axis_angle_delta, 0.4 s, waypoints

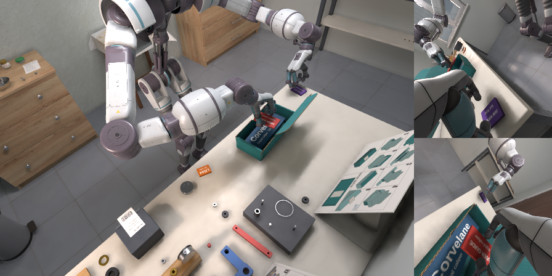R 614 -19 105, 42 0 -91, 1 100 0, 30, tips 24 24 137, 25 92 137, 9 55 78. L 586 343 41, 41 -9 -91, 21 98 0, 32, tips 24 -22 136, 24 -94 137, 8 -54 93. Base. Camera 946 -709 907, -47 44 -77, 76 64 -10

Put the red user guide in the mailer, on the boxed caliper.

right position: 0.0 0.0 -4.0; rotation: 0.47 0.72 -0.50 0.3; gripper: 1.4; thumb: 0.1 1.2 -0.2; index: 0.2 -1.1 -0.4; middle: 0.0 0.0 0.0
left position: 0.0 0.0 -0.1; rotation: -0.75 -0.42 0.51 0.3; gripper: 3.2; thumb: 0.0 0.0 0.0; index: 0.0 0.0 0.0; middle: 0.0 0.0 -0.1
base: 0.0 0.0 0.0
